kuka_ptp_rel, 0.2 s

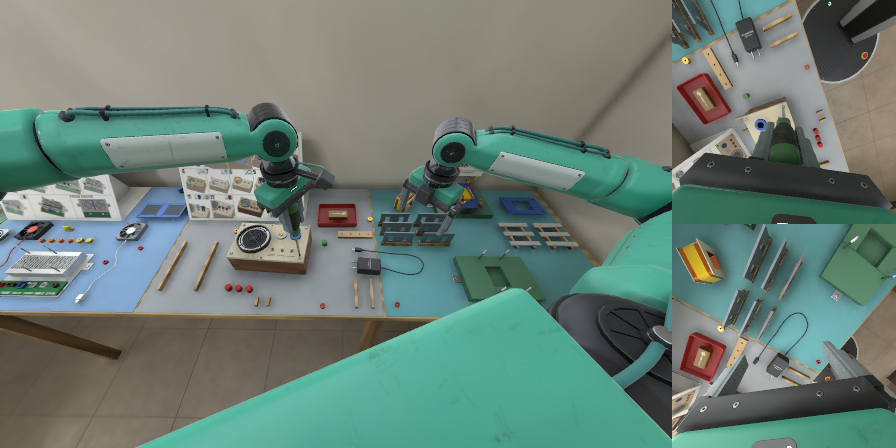R joints 76 79 -73 129 90 -94 -61, 425 -373 185, 0 0 -100, -94 -34 0, 110. L joints 104 13 -97 103 104 -82 -56, 479 -55 230, -3 -2 -100, -58 81 0, 29. Torso joints 625. Base. Head -20 49. Camera 128 -29 611, 62 -23 -75, -34 -94 0

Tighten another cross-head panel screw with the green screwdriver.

L: PTP_REL {A1 1.96, A2 -0.23, A3 -1.94, A4 0.34, A5 0.60, A6 2.50, A7 24.70}
L: GRIP(0.0)
